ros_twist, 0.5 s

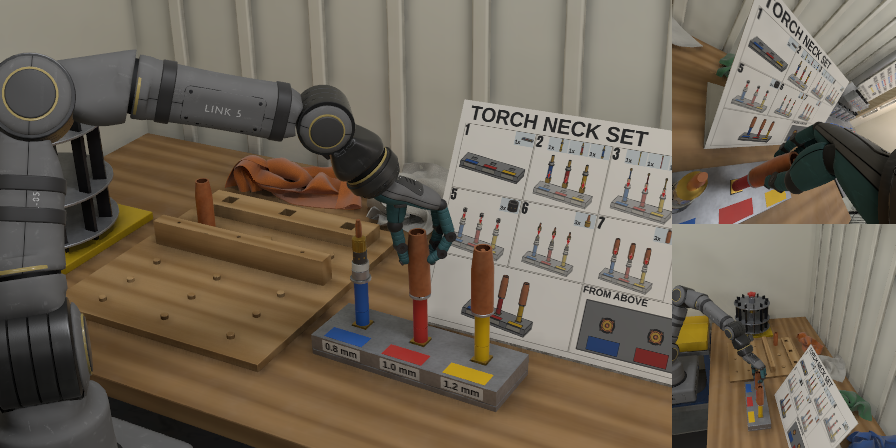R 451 -244 155, 0 0 -100, 64 -77 0, 19, tips 13 24 106, 19 56 106, 2 54 105. Base. Camera -610 -789 792, 76 47 -45, 51 -86 -5

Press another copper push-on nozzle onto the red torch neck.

twist: {linear: {x: 0.001, y: 0.002, z: 0.034}, angular: {x: 0.00, y: 0.00, z: 0.00}}
gripper: {position: 0.021}
thumb: {thumb_x: -0.002, thumb_y: -0.036, thumb_z: 0.009}
index: {index_x: 0.002, index_y: 0.019, index_z: 0.005}
middle: {middle_x: -0.002, middle_y: 0.019, middle_z: 0.006}
cmd_vel: {linear: {x: 0.000, y: 0.000}, angular: {z: 0.000}}
